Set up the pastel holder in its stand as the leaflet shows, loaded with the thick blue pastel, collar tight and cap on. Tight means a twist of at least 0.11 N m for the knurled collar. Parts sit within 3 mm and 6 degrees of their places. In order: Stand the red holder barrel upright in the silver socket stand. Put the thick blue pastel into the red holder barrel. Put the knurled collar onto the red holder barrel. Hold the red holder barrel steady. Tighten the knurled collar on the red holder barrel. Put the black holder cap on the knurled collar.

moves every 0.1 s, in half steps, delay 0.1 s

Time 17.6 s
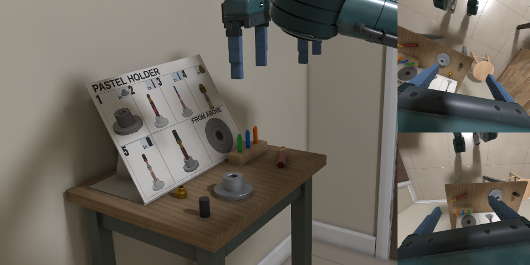C518 R562553536500600501454500411110e619530572 L519546472502600500451501413110e532510402

hold
B505500500
B517500500
B533500501
B546500501
B553500501
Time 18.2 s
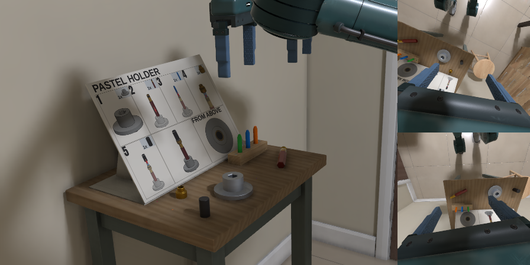C518 R554553540499600501454500411110e613530575 L511545476502600501451501413110e526510404

B553500501
B546500501
B533500500
B516500500
hold
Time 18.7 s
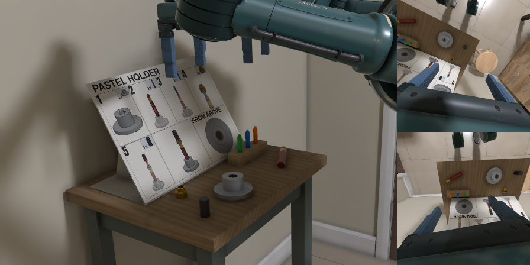C518 R532554551500600500454500411110e590530587 L489546487503600500451501413110e503510416

hold
hold
hold
hold
hold
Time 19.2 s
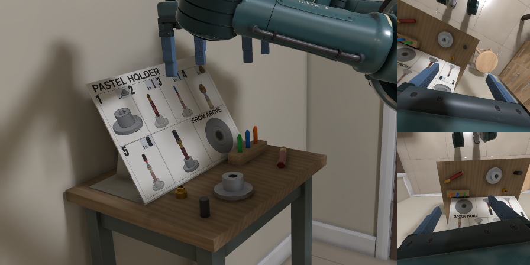C518 R532553550500600501454500411110e589530587 L490546486502600500451501413110e503510416

R500502500497516500500e510486504 L501502499
R501506501496532501500e520472509 L500504497500500500497
R503506503496540501500e525466509 L503508494500502500500
R504508502496540501497e525464509 L506510489500502500496
R504510502494540500500e524466508 L506514486500502500500
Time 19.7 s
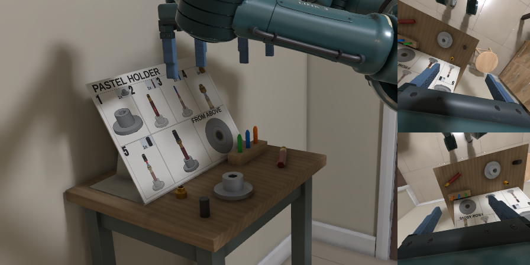C518 R533555550499600498433498426110e594523589 L491547485502600500450501413103e503511414

R504510502494538500495 L507514485500504500495
R503514503496538498500 L509522483
R503514503496538498500e513500505 L507522482500504500494
R504514504493538498500 L509524480500504500500
R504514504493538498497 L510524479500504500494
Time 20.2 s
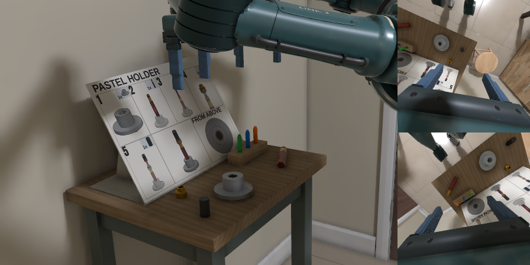C518 R533558551498600494411496455105e598521590 L493553480502600500447501415092e502514409

R504516504494538497500 L512524478500506500500
R507520504494538497497 L512528475500506500493
R507520504494538497500 L512528472500506500500
R507520504494540497500 L512528472500506500493
R504520504494538497500 L512530472
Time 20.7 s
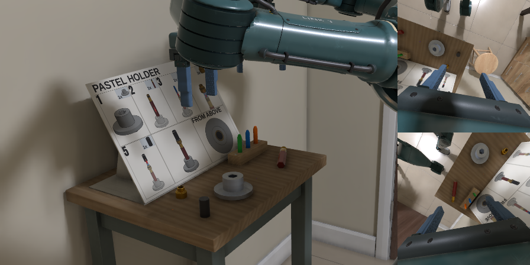C518 R534563552498599489401497490099e602524592 L496560473501600500443501418072e503518401

R506520506496538496495 L512530472499504499494
R506522506496538496500 L513528473499506499500
R506522506494538497500 L513528476500506500494
R508522506493538496500 L512528478500506500500
R508522506494538494494 L510524479500506500495
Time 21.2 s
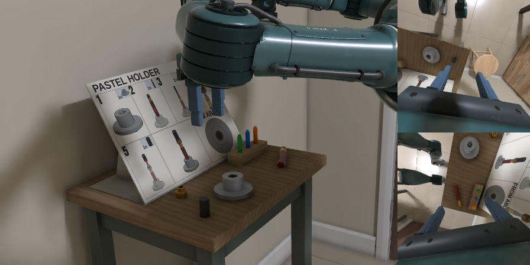C518 R535568553497599485402500522094e605526594 L499567467502600500439501420060e504522395

R508524506494538494500e517504506 L509522478
R507524507494538494497 L509522480500504500497
R508524506494538494500 L509520483500504500500
R510526507494538494497 L507518485499504499497
R508524506493538493500 L506516486
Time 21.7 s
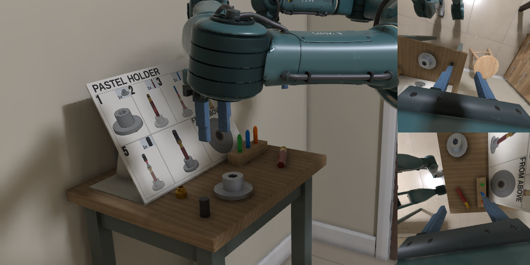C518 R538575555496598481419508557082e610529595 L501573462502600500436501423049e505525388

R508524506493538493497 L506512489500502500500
R508524506493538493500 L503508492
R508524506493536493497 L502506496
R507524507493536493500
R507526507493538493497 L500500500500500500503
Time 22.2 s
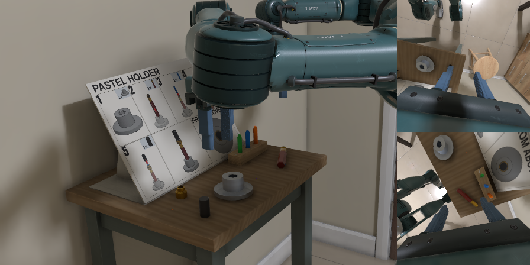C518 R539581557496597476441517579076e613531596 L502575460502600500435501424049e506526386

R508524506495538491500
R510522504493536490497 L500500500500500500496
R508522506493536490500
R508524506493538490497 L500500500
R508524506493538490500e516500502
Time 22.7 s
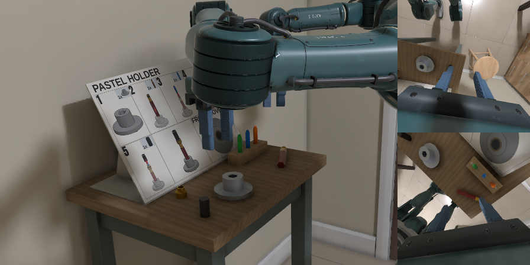C518 R541587559495596472473526593067e617534597 L502575460502600500435501424048e506526386

R508522506493536490497
R507520504492536491500
R507524504493538490497
R506522506493536490500
R506520503492536489497
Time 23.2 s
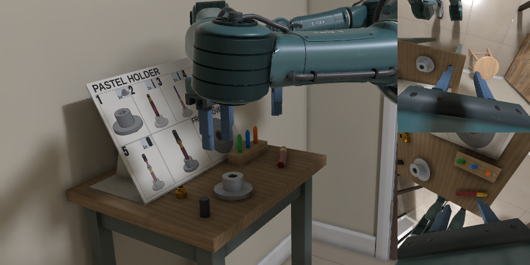C518 R544594561493594467512533593061e621536597 L502575460502600500435501424048e506525386

R506520503492536489500
R507520502493536487497
R507520502493536487500
R506518503493536487500
R504518504493536487500
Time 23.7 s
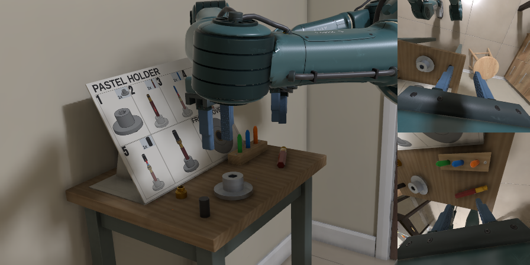C518 R545599562492593463543536583055e623537597 L502575460502600500435501424048e506525386

R506518503493536487495
R507516502492536486500
R506514503490536487500
R506514503492536486500
R506514503492534486496
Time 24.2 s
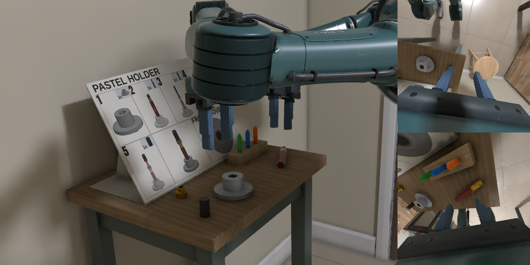C518 R547604563491591459572534560050e625539597 L502575460502600500435501424048e506525386

R504512502492534486500
R504510502492534486500
R504510502492534486500
R501510501493534484500
R501508501492536483500e499496501
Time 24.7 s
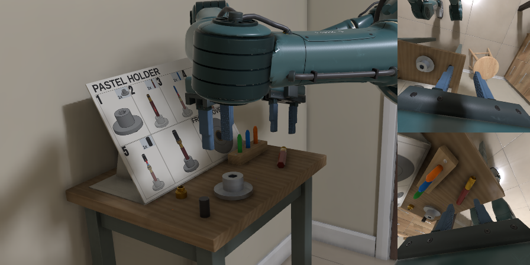C518 R548607563490589456591526531046e627540597 L502575460502600500435501424048e506525386

R503506500490534484497
R501504501490534484507
R503504500492534483500
R503506500492534483500
R501504501492532483500
